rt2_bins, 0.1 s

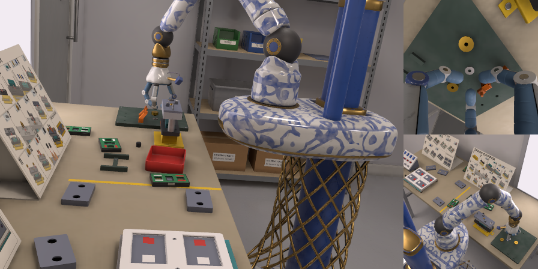R 380 -279 43, -1 1 -100, 98 21 -1, 28, tips 0 -22 133, 19 11 133, -19 11 133. Base. Camera 570 1261 426, -22 -93 -29, -97 20 12

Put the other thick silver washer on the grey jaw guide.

0 128 128 127 128 128 128 205 128 128 128 128 128 128 128 128 128 128 128 128
